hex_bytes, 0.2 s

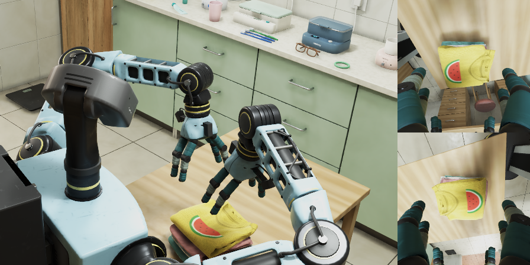R 131 753 1058, -13 97 18, -83 0 -56, 112, tips 19 -67 131, 19 67 131, -19 66 131, -19 -67 132. L 55 755 1171, 12 98 -18, 83 0 56, 112, tips 19 66 131, 19 -66 131, -19 -66 131, -19 66 131. Base. Camera 1766, 3 49 87, 100 -7 0

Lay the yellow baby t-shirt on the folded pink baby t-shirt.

8D387079180283D7E30008008008008008008008008008008008008008B47A379680B8287FE006800800800800800800800800800800800800800800800
